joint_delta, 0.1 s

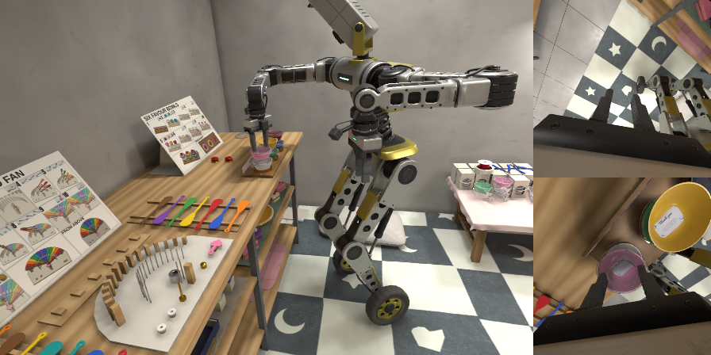R joints 89 27 -94 97 -92 86 -48, 442 -78 118, 1 0 -100, -88 -47 -1, 53. L joints 76 105 -74 128 -85 90 15, 264 420 166, 0 0 -100, -15 -99 0, 32. Torso joints 379. Base. Camera 675 1127 552, -18 -89 -43, -97 24 -9

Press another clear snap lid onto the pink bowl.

R504501503502505505500492 L501500501500501502500500 B500500500
